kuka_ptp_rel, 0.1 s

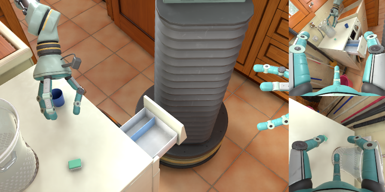R joints 4 80 0 122 -134 59 -100, 511 -422 1041, 78 14 -61, 40 -87 30, 66, tips 0 -44 147, 34 20 147, -34 20 147. L joints 57 30 -28 85 149 -100 66, 526 72 1134, -13 -96 -24, -99 15 -4, 142, tips 0 82 147, 71 -41 147, -71 -41 147. Torso joints 380. Camera 918 -186 1655, -60 -2 -80, 0 100 -2

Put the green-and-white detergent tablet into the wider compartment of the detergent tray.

R: PTP_REL {A1 4.30, A2 -2.62, A3 -4.64, A4 -2.82, A5 -0.61, A6 2.57, A7 -4.83}
R: GRIP(49.3)
R: SET_thumb({thumb_x 0.0, thumb_y 5.3, thumb_z -0.5})
